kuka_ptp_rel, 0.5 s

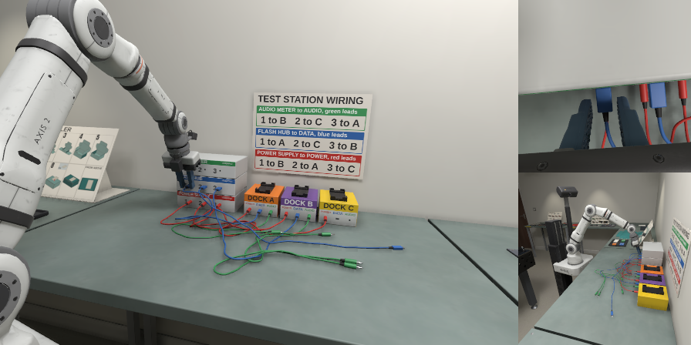R joints -15 27 93 -3 39 7, 674 158 94, 35 6 -93, 17 -98 0, 26. Torso joints 400. Base. Camera -42 -416 324, 90 39 -20, 40 -92 4

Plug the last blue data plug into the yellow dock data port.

PTP_REL {A1 2.42, A2 -3.41, A3 1.27, A4 0.86, A5 1.50, A6 -2.05}
